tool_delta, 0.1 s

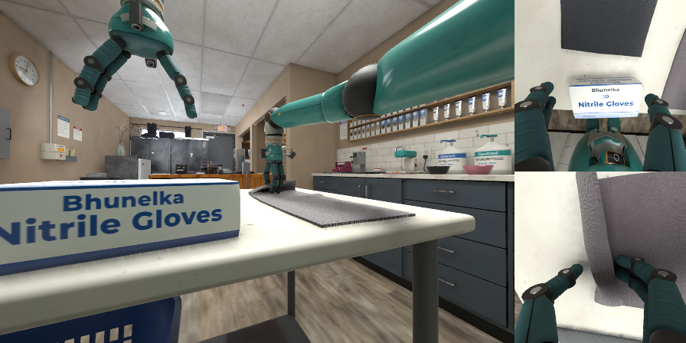R 50 53 602, -5 99 11, 33 12 -94, 48, tips 0 -34 146, 12 31 146, -12 31 146. L -189 -112 284, 0 100 0, 94 0 33, 126, tips 0 75 145, 12 -74 147, -12 -74 147. Head -20 0. Camera 926, 0 0 100, 100 0 0

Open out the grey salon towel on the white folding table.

R500488501505500500507t500498500i500505500m500506500 L500500500
